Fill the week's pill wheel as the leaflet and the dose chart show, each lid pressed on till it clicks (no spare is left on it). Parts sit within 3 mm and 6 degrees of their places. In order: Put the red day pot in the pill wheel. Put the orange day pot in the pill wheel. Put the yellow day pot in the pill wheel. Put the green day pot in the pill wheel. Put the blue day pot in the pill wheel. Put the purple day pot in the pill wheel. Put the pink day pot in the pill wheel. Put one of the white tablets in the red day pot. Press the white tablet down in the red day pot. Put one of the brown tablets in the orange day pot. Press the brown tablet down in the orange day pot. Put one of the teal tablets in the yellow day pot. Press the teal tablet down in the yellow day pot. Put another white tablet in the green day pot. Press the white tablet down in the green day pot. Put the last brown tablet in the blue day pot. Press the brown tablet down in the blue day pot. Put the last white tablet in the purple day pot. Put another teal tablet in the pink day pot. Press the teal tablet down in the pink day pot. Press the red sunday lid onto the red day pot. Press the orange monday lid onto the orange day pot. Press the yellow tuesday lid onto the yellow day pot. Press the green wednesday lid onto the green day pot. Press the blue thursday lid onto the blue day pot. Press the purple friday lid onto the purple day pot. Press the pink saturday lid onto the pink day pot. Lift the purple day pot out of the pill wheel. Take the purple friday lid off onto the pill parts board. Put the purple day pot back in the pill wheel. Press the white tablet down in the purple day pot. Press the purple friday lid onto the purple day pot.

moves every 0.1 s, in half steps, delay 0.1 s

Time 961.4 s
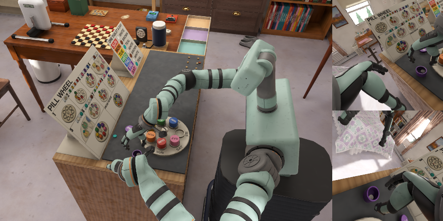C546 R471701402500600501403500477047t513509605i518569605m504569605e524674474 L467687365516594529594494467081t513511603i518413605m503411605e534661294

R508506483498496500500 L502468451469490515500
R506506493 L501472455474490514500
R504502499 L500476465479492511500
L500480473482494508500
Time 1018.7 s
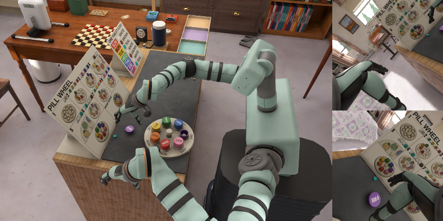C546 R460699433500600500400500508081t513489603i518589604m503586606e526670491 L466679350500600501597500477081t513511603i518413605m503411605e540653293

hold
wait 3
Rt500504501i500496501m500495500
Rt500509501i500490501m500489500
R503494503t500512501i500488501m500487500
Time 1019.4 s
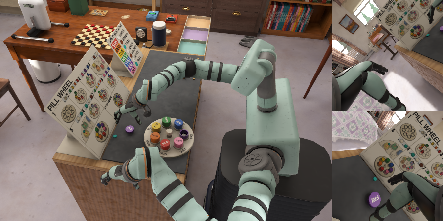C546 R460699433500600500400500508081t513491604i518587605m503587605e526670491 L466679350500600501597500477081t513511603i518413605m503411605e540653293

R503492503t500513500i500488500m500487500
Rt500511500i500489500m500488500
R502496500t500504500i500497500m500498500
R502500500t501519498i500488499m500493499
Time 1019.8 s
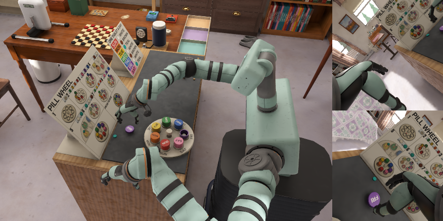C546 R460699433500600500400500508054t513506605i517572605m503572605e526670491 L466679350500600501597500477081t513511603i518413605m503411605e540653293

R504506501t500504500i500497500m500497500
R504514501t500516498i500490499m500493499
R503518503t499495500i500503500m500500501
R501518502
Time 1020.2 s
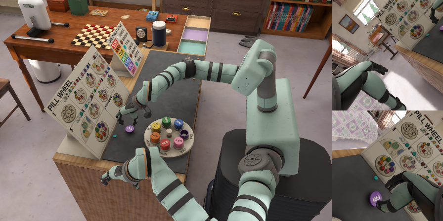C546 R460702433500600500400500508036t513517604i517564605m503567604e526671491 L466679350500600501597500477081t513511603i518413605m503411605e540653293

R502518500
R504512501i500502500
R504504501
hold
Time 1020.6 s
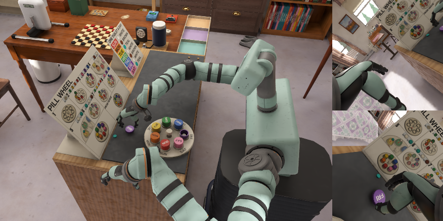C546 R460705433500600500400500508046t512511604i518569605m503569605e527674491 L466679350500600501597500477081t513511603i518413605m503411605e540653293

hold
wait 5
R502510500
R502522500t500503500i500497500m500497499
R503522503t500505500i500495500m500495499
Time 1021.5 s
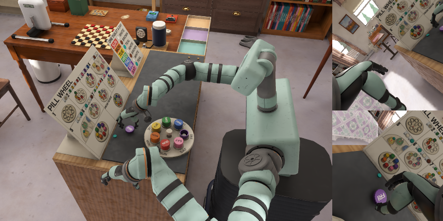C546 R460708433500600500400500508046t512511604i518569605m503569605e527674491 L466679350500600501597500477081t513511603i518413605m503411605e540653293

R503514503i500495500m500495500
R504506501t500505500i500495500m500496500
Rt501500500i500499500m500501500
Rt501515497i500490498m500496499
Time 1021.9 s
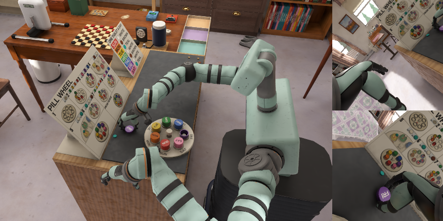C546 R460711433500600500400500508036t512515604i518564605m503564605e527677492 L466679350500600501597500477081t513511603i518413605m503411605e540653293

Rt503530491i500481495m501491498
Rt504540483i499474491m501487496
Rt504536485i499475492
Rt504535486i499474492m500487496
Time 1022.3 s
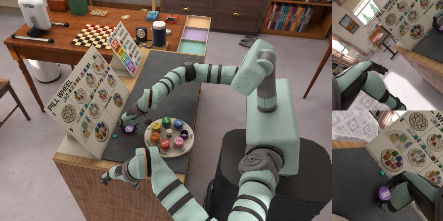C546 R461711433500600500400500508032t512519604i517563605m504563605e527677491 L466679350500600501597500477081t513511603i518413605m503411605e540653293

Rt504530489i500478494m500489497
Rt503524493i499482496m500491498
Rt502520495i498485497m501493499
Rt502514497i499490498m501495499
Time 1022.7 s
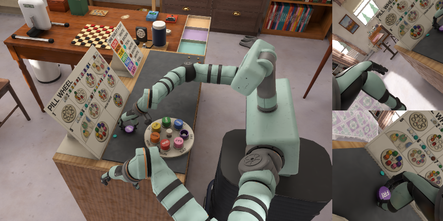C546 R461711433500600500400500508032t512518604i518563605m503562605e527677491 L466679350500600501597500477081t513511603i518413605m503411605e540653293

R504486501t501510498i499492499m501497499
R506468501t501508499i500494499m500498499
R517454498t501506499i500495499
R532446496t501508499i500494499m500498500
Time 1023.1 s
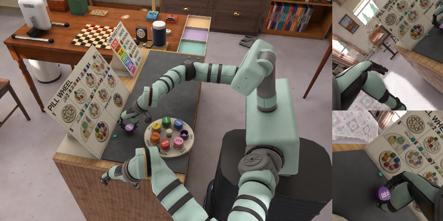C546 R461707433500600500400500508034t513516604i518563605m503563605e527675492 L466679350500600501597500477081t513511603i518413605m503411605e540653293

R551448494500502500500t501513497i499491498m500497499
R566452491500504500500t501518496i499488498m500495499
R583462488t501519496i499487498
R598474485500502500500t502520495i500486497m501494499
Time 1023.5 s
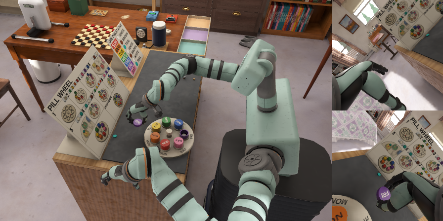C546 R473697431499600500400499510033t513517604i518563605m503562605e528668495 L466679350500600501597500477081t513511603i518413605m503411605e540653293

R607484483500504498500
R608492481500504498500t501517496i499488497
R607498483500504498500t501515497i499489498m500495499
R607504483t501514497i499491498m500496499
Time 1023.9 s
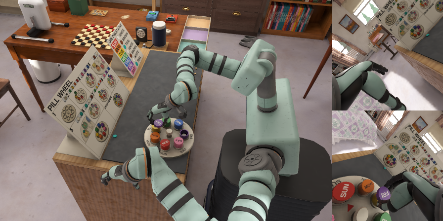C546 R496694427498600500401498512033t513517604i518562605m504562605e530658498 L466679350500600501597500477081t513511603i518413605m503411605e540653293

R596508485499504496500t501512497
R581514487t501511498i499492499m500497499e501470480
R564516491500502498500e497486479
R547514495500502498500t501512498
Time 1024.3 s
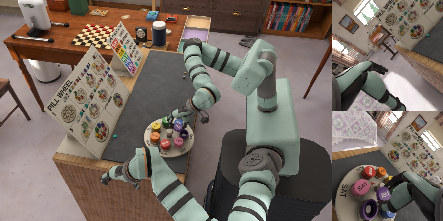C546 R515697424499600500401499514034t513516604i518563605m503562605e531648495 L466679350500600501597500477081t513511603i518413605m503411605e540654293

R530510497t501513498i499490498m501496499
R515506498
R506500499i500491498
hold
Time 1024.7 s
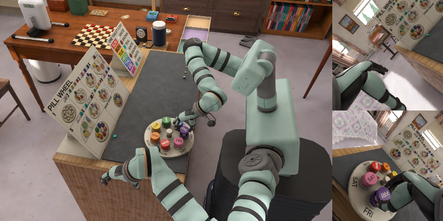C546 R520700423500600500401500515034t513516605i517563605m504562605e531646492 L466679350500600501597500477081t513511603i518413605m503411605e539654293

hold
Rt501512498i499492499
Rt501511498m500497499
hold
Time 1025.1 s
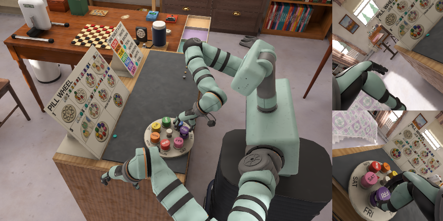C546 R520700423500600500401500515034t513516605i518563605m504562605e531646492 L466679350500600501597500477081t513511603i518413605m503411605e539654293

hold
Ri500492498
Rt501510498i500493498
hold
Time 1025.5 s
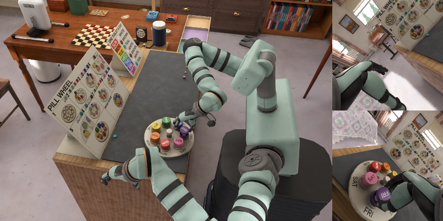C546 R520700423500600500401500515034t513516605i518563605m503562605e531646492 L466679350500600501597500477081t513511603i518413605m503411605e539654293

Rt501511498i499492499
Rt501516497i499490498m500496499
Rt502519496i499488498m500495499
hold
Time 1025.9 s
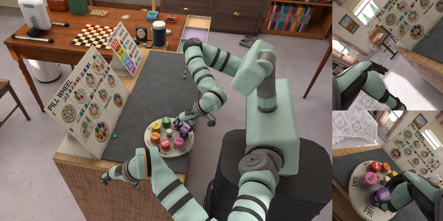C546 R520700423500600500401500515033t513517604i518563605m503562605e531646492 L466679350500600501597500477081t513511603i518413605m503411605e539654293

Rt502517496
Rt501515497i500489498
Rt501514497i500490498m500496499
Rt501513497i500491498
Rt501512497
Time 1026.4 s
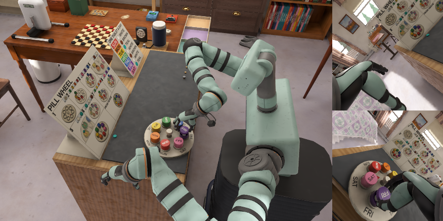C546 R520700423500600500401500515033t513517605i518563605m503562605e531646492 L466679350500600501597500477081t513511603i518413605m503411605e539654293

Rt500511498
Rm501497499
Rt501514497i499490498m501496499
Rt501516497
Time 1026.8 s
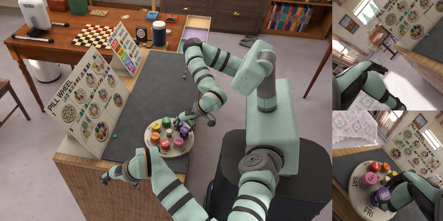C546 R520700423500600500401500515034t513516604i518562605m503562605e531646492 L466679350500600501597500477081t513511603i518413605m503411605e539654293

hold
Ri499489498
hold
Rt501515497i499490498
Rt501514497
Rt501513497i500491498
R503502503
R503510503
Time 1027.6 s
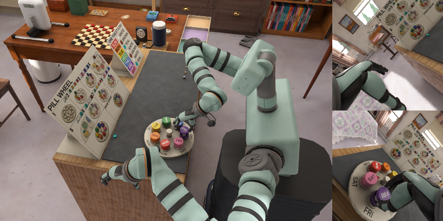C546 R520700423500600500401500515033t513517604i518563605m503562605e531646492 L466679350500600501597500477081t513511603i518413605m503411605e539654293

R503514503t501515497i499490498
R501512502t501516496i499489498m500495499
R501510502t502517496
R504508501
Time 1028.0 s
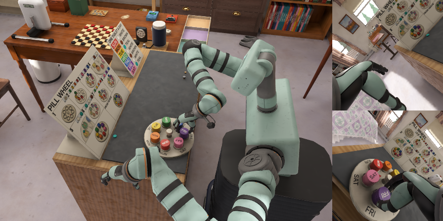C546 R520703423500600500401500515033t513516604i518562605m503562605e530648492 L466679350500600501597500477081t513511603i518413605m503411605e539654293

R501506502
R501504502
R501504502t501516497
hold
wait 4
